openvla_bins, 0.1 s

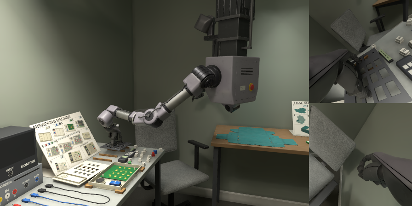R 398 -17 2101, 0 99 14, -64 -11 76, 0, tips 33 78 94, 26 110 121, 5 40 64, -11 37 59, -27 36 54. L -254 272 1551, 0 99 14, -32 14 -94, 54, tips 14 0 125, 25 -93 126, 5 -44 63, -12 -42 56, -28 -39 51. Base. Camera 543, -1 -99 -14

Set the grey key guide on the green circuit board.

128 128 128 128 128 128 0 128 128 128 128 128 128 128 128 128 128 128 128 128 128 128 127 131 109 128 136 129 105 128 128 128 128 128 128 128 128 128 128 128 128 128 128 128 128 128 128
